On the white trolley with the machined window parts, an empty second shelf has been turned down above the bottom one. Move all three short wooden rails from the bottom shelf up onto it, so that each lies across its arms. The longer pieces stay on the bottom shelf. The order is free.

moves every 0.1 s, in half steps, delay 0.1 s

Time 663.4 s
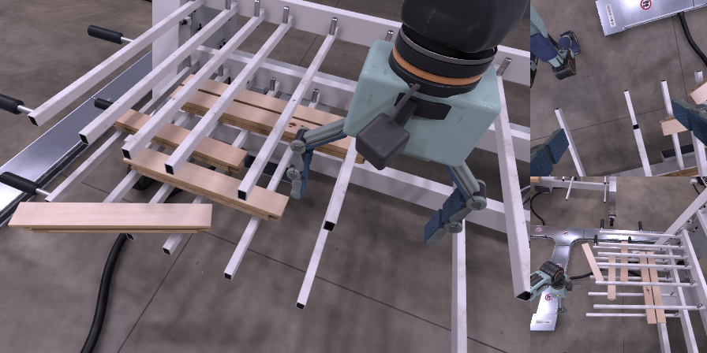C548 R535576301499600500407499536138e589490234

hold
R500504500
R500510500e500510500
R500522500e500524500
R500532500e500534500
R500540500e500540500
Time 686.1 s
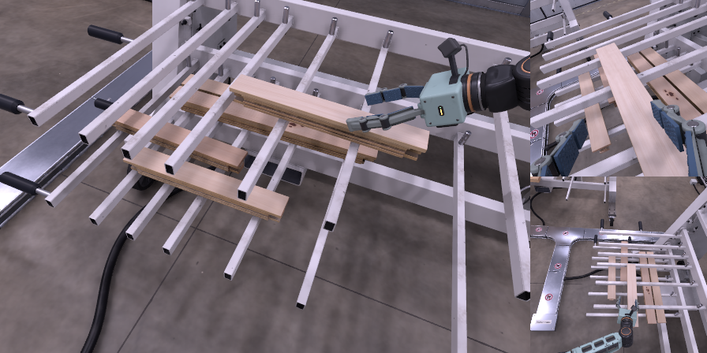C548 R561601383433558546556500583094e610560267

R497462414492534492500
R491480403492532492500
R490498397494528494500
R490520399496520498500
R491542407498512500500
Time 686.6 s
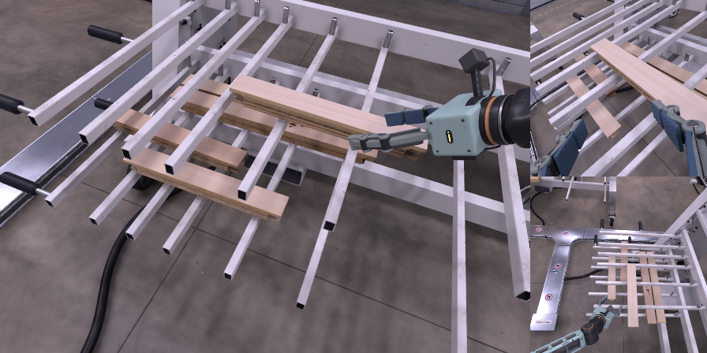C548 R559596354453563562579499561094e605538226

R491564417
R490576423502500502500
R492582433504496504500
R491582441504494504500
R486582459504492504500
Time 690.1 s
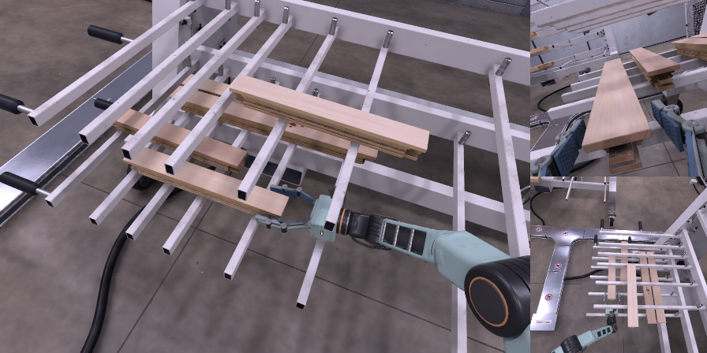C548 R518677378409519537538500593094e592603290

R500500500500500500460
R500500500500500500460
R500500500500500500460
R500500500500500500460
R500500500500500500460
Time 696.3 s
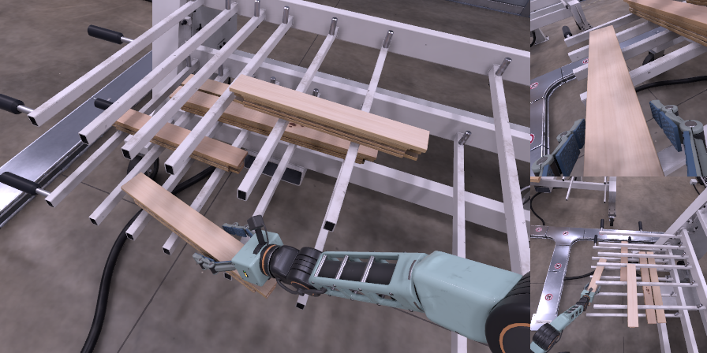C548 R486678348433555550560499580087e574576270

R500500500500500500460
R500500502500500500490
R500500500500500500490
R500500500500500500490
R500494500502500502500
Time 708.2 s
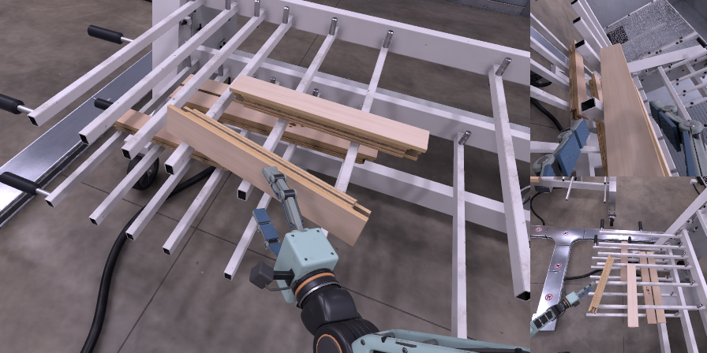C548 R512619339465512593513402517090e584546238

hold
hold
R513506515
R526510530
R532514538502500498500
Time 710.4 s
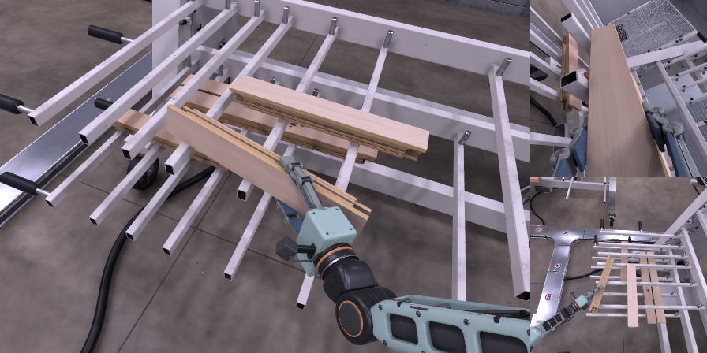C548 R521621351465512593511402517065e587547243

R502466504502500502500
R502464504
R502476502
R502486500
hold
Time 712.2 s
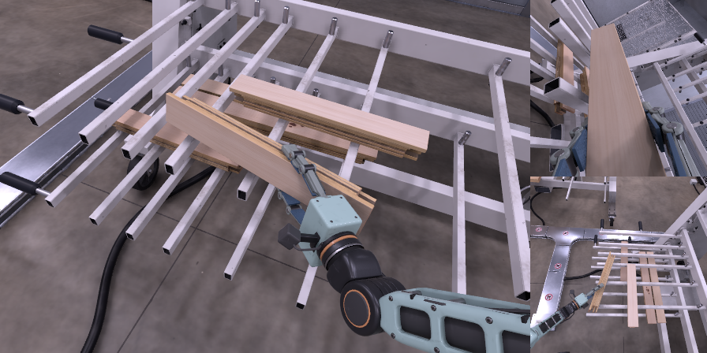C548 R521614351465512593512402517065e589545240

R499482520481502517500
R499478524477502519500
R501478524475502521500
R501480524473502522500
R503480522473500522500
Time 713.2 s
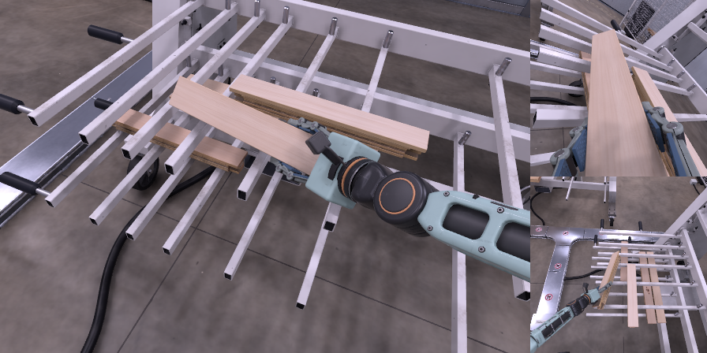C548 R522608363456543578538430560065e596543239

R513488519475494523500e514510529
R513494519475492523500e514514533
R513494519477490523500e524520543
R527498526475492521500e525524548
R521496521475492523500e523528549
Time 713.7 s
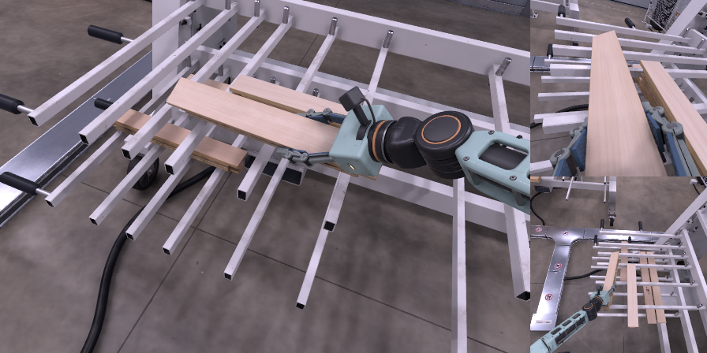C548 R526607368440553560543457580065e601547248

R521500521475492523500e521532551
R521502521475492523500e521536555
R523508521475492523500e521542559
R521518521477494521500e521546557
R519530523481496517500e519548555
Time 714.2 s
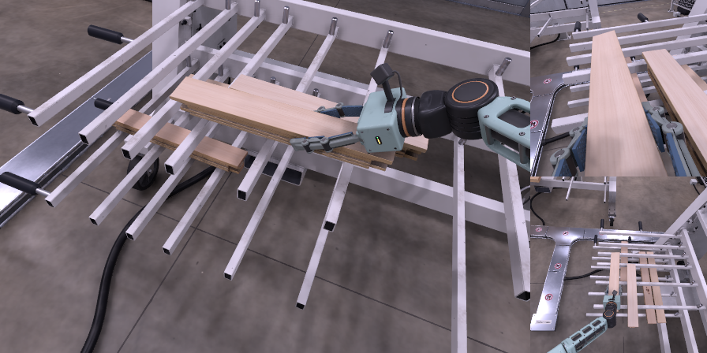C548 R533609374424553537539491592065e608560266

R515540521487496511500e514542543
R509548513e508528529
R504546504498502500500e503514514
R502532500e498508508
R502518502500500498500e498506506
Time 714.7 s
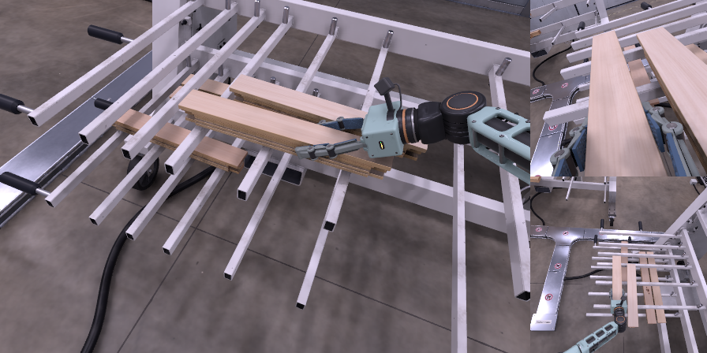C548 R535621378420552531537501593065e609567273

Re496504506
hold
hold
R500500500502500502500
hold
hold
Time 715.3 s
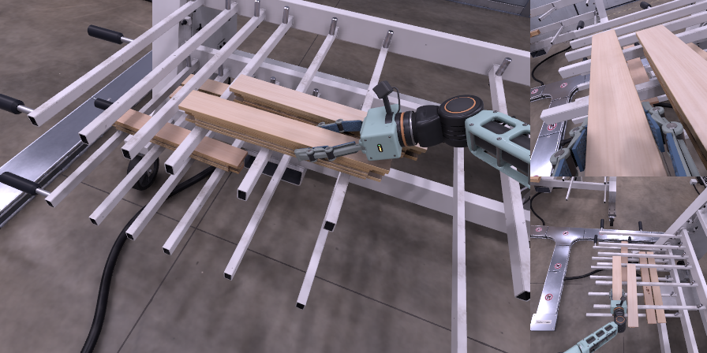C548 R535621378420551532537501593065e610567273

hold
R500498500502500502500
hold
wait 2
R500500500500500500525
hold
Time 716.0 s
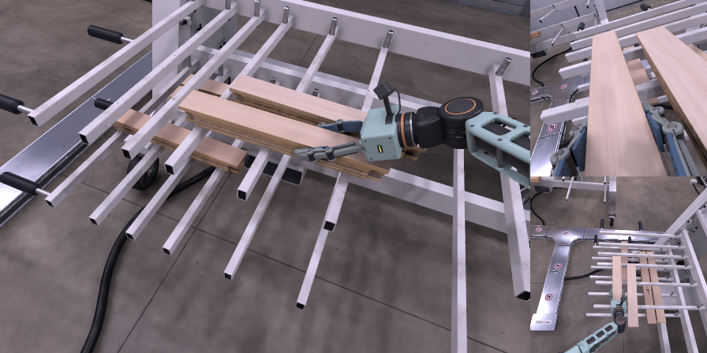C548 R535621378420550532537501593066e610567273

hold
hold
hold
hold
R500496500498500498500
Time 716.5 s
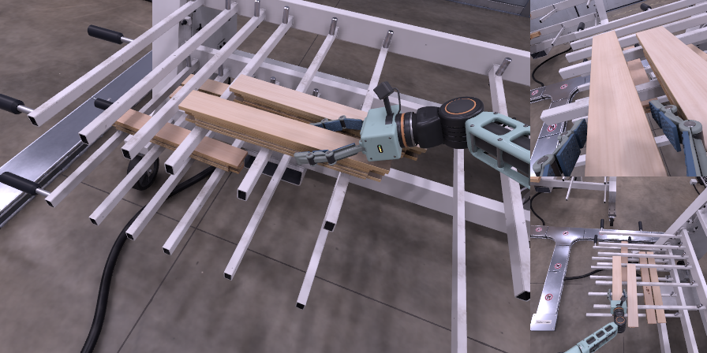C548 R535621378420550532537500593090e610567273

R498478502494500494500
R492454500496502494500
R485426489500504500500
R479412475504506506500
R471424452505510510500
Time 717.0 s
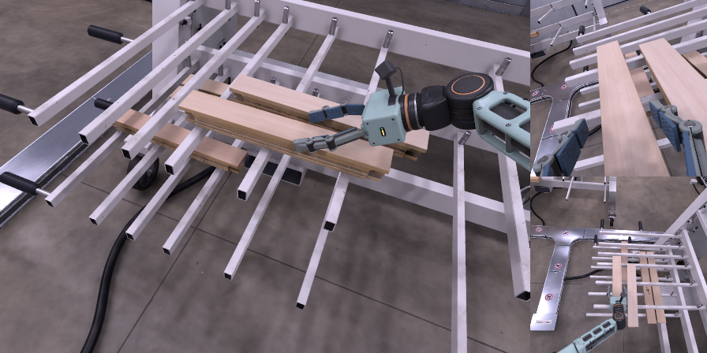C548 R533606376421551533539501592090e607561268

R464450432505514512500
R461480416505516512500
R461510412505516512500
R461540418504514508500
R460562424502510502500
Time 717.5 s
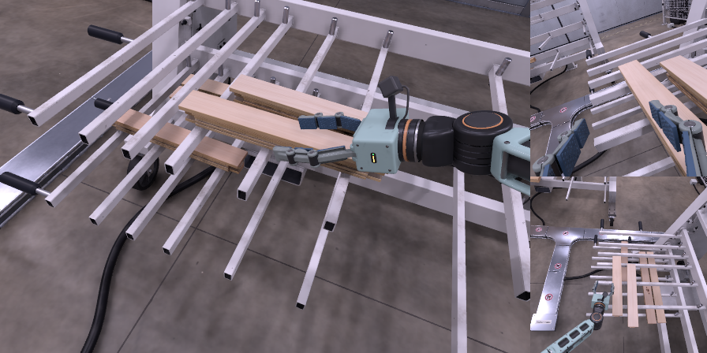C548 R522604355422540547552502585090e609545246

R460570430498508498500
R462576434496506496500
R463580438496504496500
R465586444496504496500
R463588450496504494500
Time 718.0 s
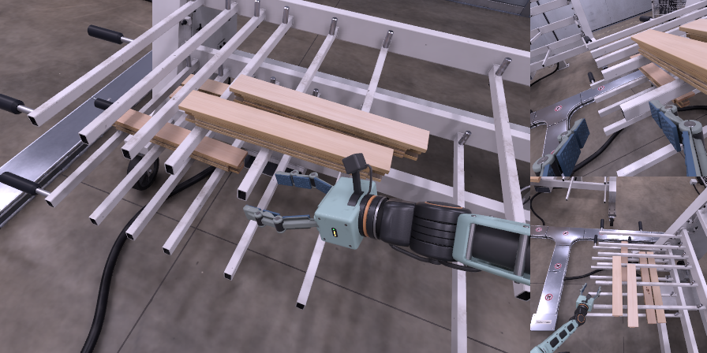C548 R511625337426543551557502582090e606544244

R462588458498504496500
R461592474500504498500
R462594494500504500500
R467594512502504504500
R474592529506506508500
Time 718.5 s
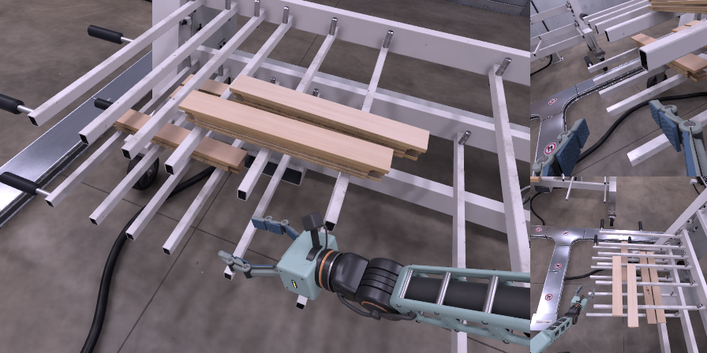C548 R502647332428545553560502580090e594550250

R479588549509504511500
R480576565511504513500
R486566575511504517500
R487556581513502517500
R495548592513504517500
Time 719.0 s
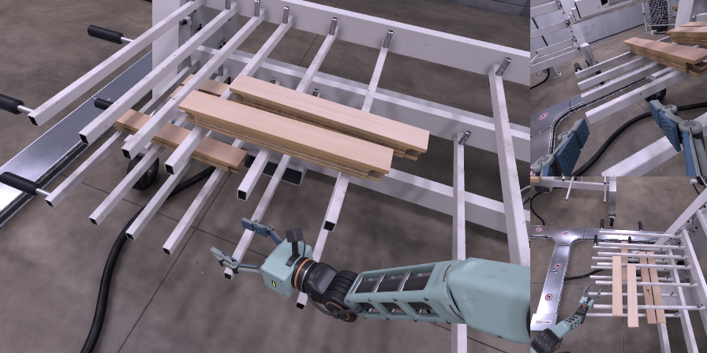C548 R496669348426531559563502578090e582571270

R498540598513506517500
R502536602511506515500
R504530602509508513500
R510518605508512508500e497580526
R516510607506514506500e495572518
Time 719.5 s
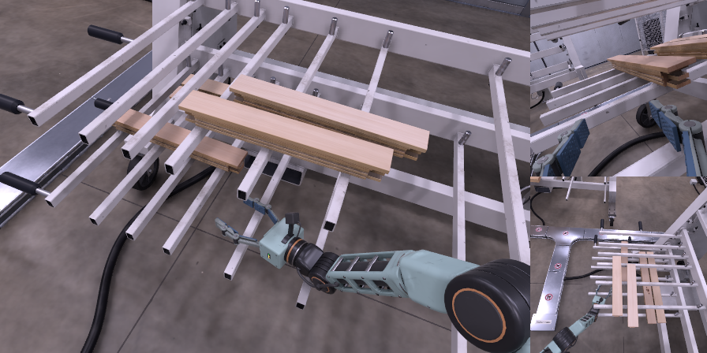C548 R496680374426515566567502575090e580597285

R520494605504516504500e499558514
R524486600500518502500e501542510
R525476584498516500500e500522504
R523476561498514498500e500508502
R512482535
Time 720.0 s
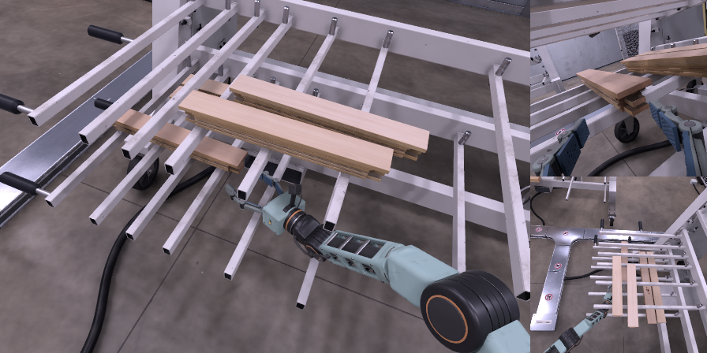C548 R502677400436513576576501564090e580613288

R505494512498504500500
hold
hold
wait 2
R500500502
hold
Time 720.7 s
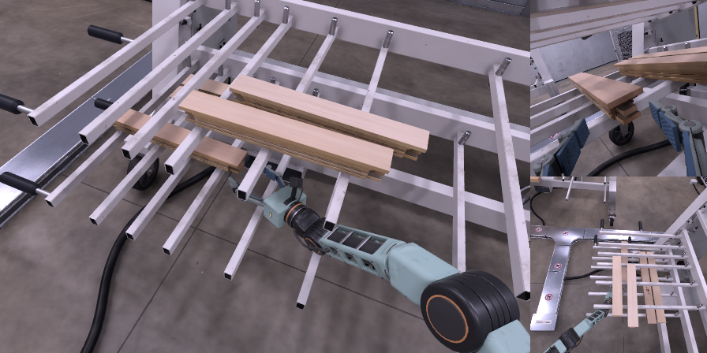C548 R503677402437514577577502563090e580612288

R500500502
hold
hold
hold
Re500500498
hold
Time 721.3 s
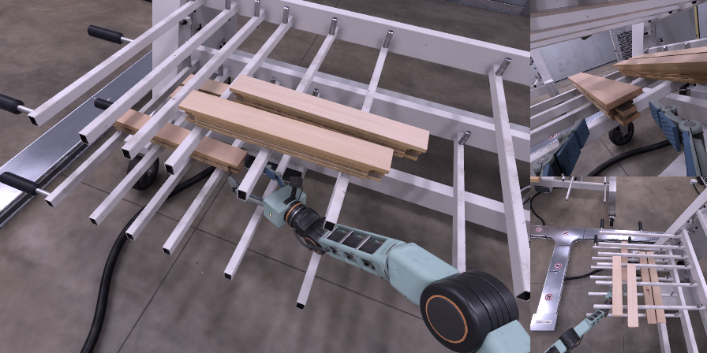C548 R503677402437514577578502563090e580613288

Re500502498
R500500500
hold
hold
hold
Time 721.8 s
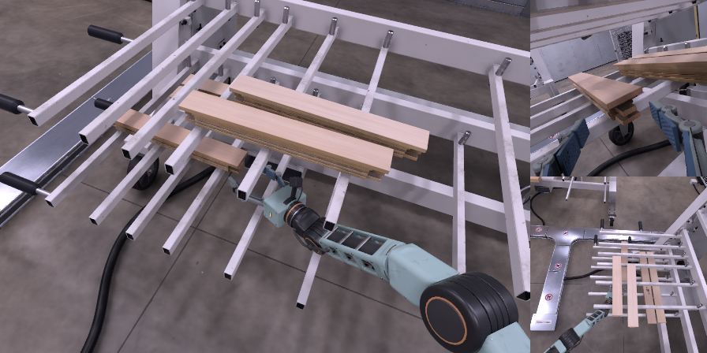C548 R503677402437514577578502563090e580613288

hold
R487494517502498498504
R474488535504498498500
R472490538
R476494535
R480496529502502500500
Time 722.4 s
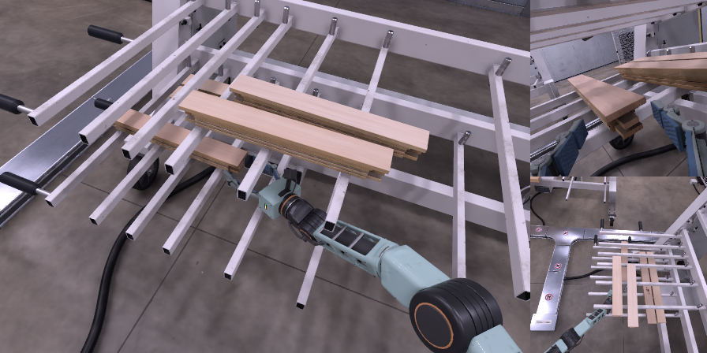C548 R498675409437513576577500564094e578624288

R481500525502504500500
R481502521500504500500
R483502515500504500500
hold
R498500504
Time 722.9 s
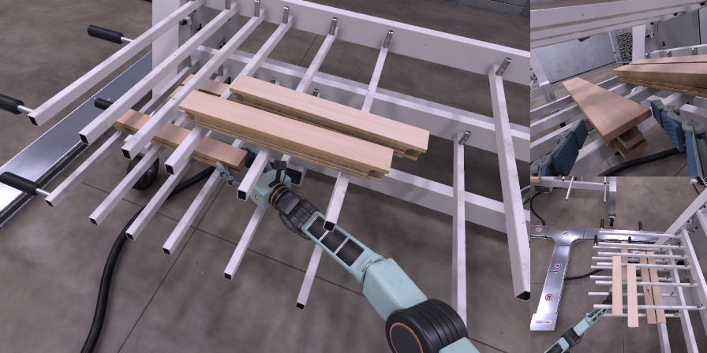C548 R494675415439513578579500562094e574638286

hold
hold
R498498494500494500500
R497500486500488500500
R497498482500486500500
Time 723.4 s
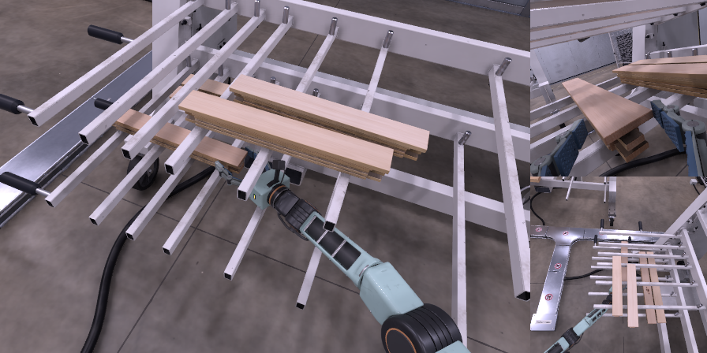C548 R493675414438513577578499563094e574639286

R493500478500484500500
R491502475500482500500
R489502475500482500500
R489502473500484500500
R490502469498484500500
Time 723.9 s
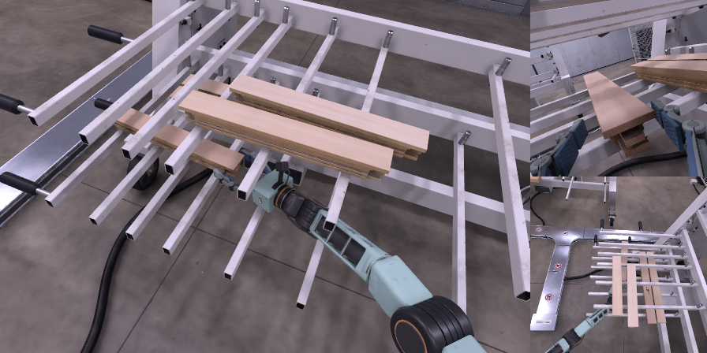C548 R491675408426513566566499575095e577634288

R484502465500486500500
R478502463500490500500
R476500461500494500500
R480500465500496500500
R487500479
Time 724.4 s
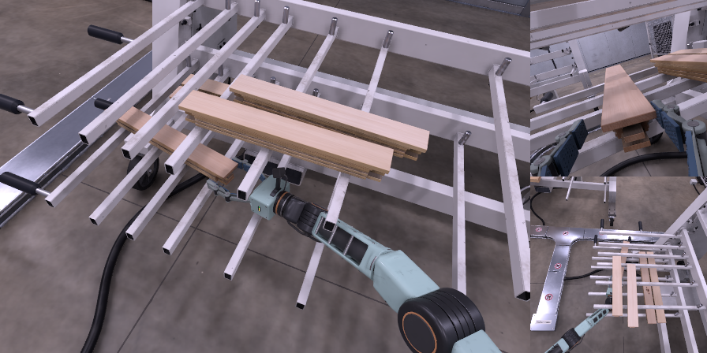C548 R487675400420513559560499580095e577627288

hold
hold
hold
R500500500500500500460
R500500500500500500460
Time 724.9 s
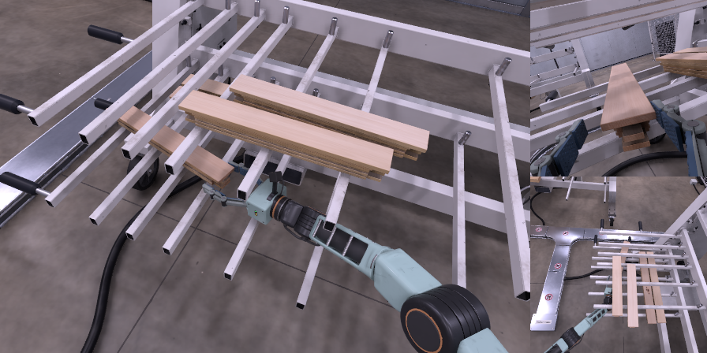C548 R485675397420513559559499581093e577624288

R500500500500498500460
R500500500500498500460
R500502498500500500460
R500502498500500500490
R502502496500498500490
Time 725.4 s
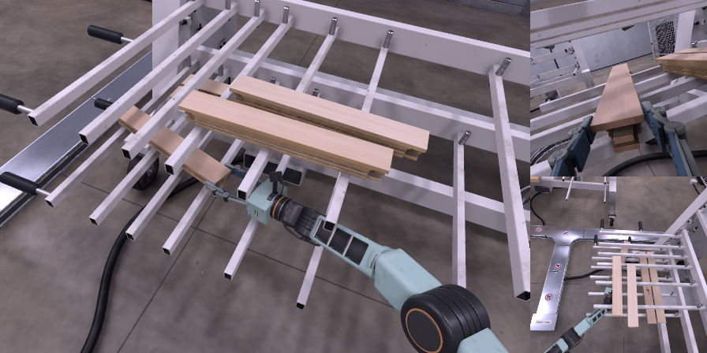C548 R485675397420513559559499581068e577625288

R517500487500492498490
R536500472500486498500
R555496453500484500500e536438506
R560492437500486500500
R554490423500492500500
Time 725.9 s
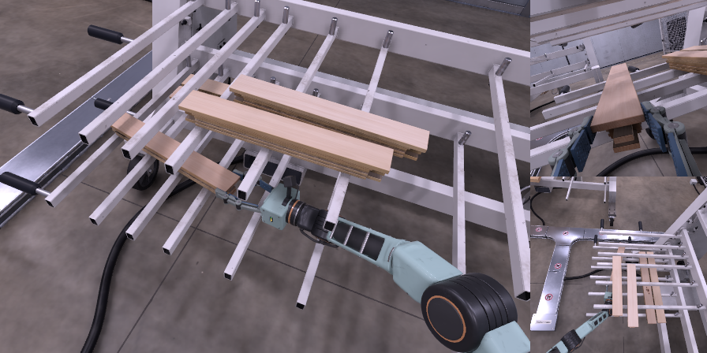C548 R494675389415513552552499585068e582616289

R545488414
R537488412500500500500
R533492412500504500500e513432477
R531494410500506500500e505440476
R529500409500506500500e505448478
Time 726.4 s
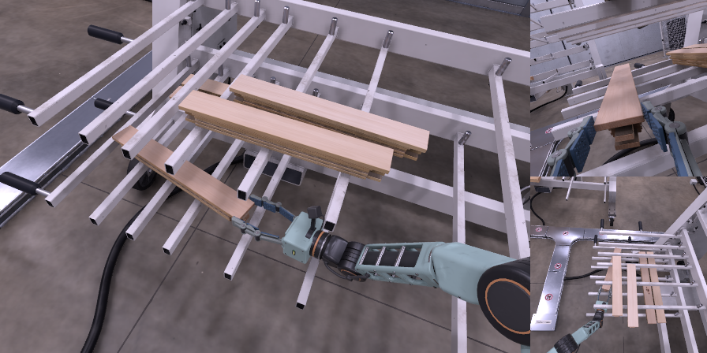C548 R506673363417513554554500584070e590591284

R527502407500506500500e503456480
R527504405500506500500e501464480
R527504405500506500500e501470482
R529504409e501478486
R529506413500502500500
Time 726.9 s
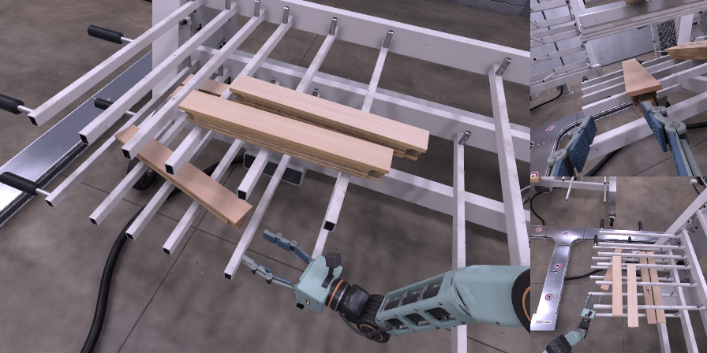C548 R513674340420514559559500581070e591582279

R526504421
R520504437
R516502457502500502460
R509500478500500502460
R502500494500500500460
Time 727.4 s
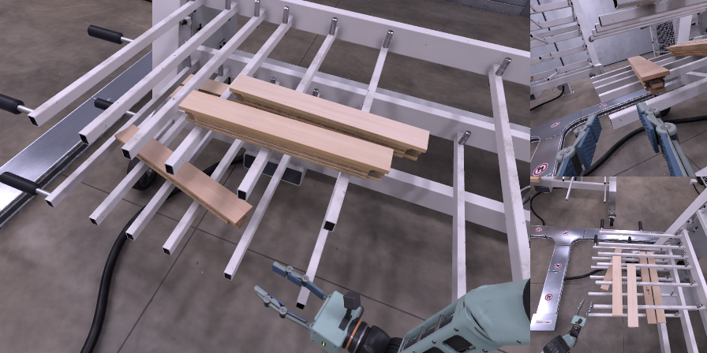C548 R519675323421513560560499580051e591579278

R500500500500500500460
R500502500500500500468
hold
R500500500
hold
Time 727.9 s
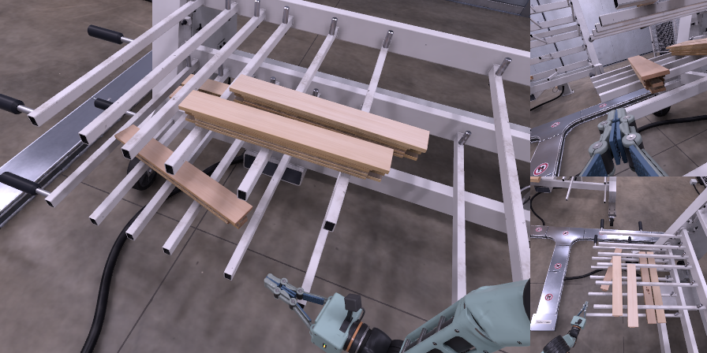C548 R519675323421513560560499580000e591579278

hold
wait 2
R494498528500500500540
R491496558498500500540
R490496576498500498540
R489498582498500498540
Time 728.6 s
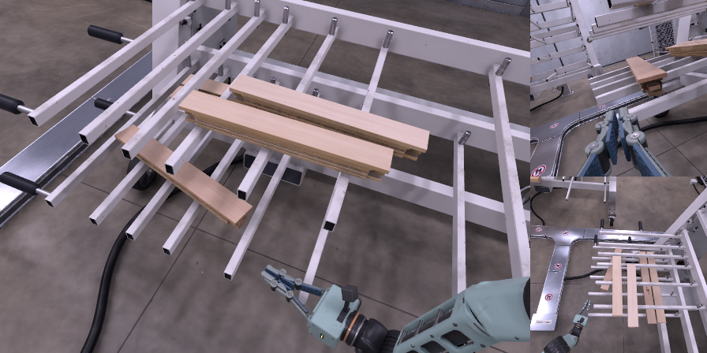C548 R518674331421514559560500580017e592580278

R483498585498502498540
R477498583498502498540
R468500576498504498540
R460502574498504498534
R446506565498504498500
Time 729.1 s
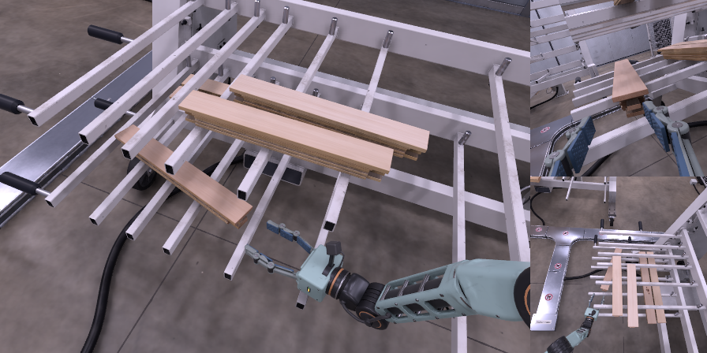C548 R513674351422515560561500579081e592584281

R439506559498504498500
R435506550498504498500e458532502
R439504549500504498500
R448504539
R460504530
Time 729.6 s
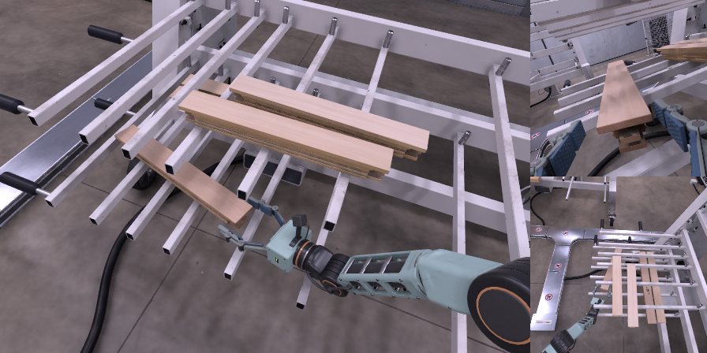C548 R498675367423517562563500578100e584593283

R477502513
R494500504
hold
R500502500
R500502500500500500460
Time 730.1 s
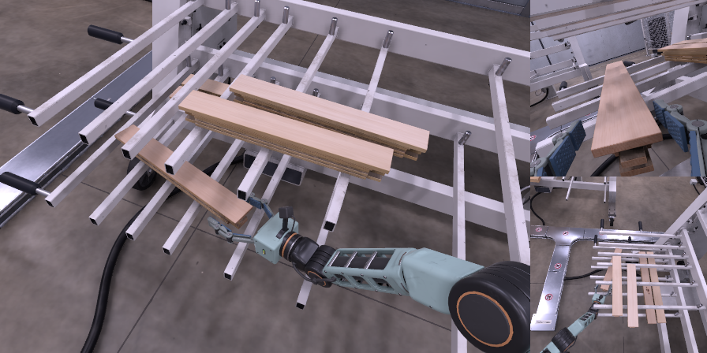C548 R492675371424517562563500577100e581597283

R500500500500500500460
R500500500500500500460
R500500500500500500460
R498500498500500500460
R498500498500500500460
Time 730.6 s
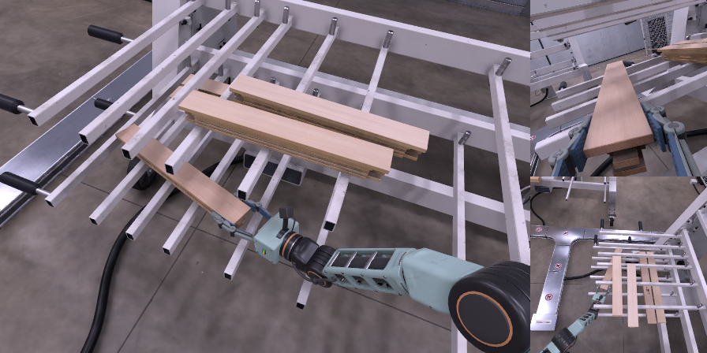C548 R492675372424517563564500577068e581597283

R498500498500500500490
R500500500500498500490
R500500498500498500490
R509494484
R518490467500500500500
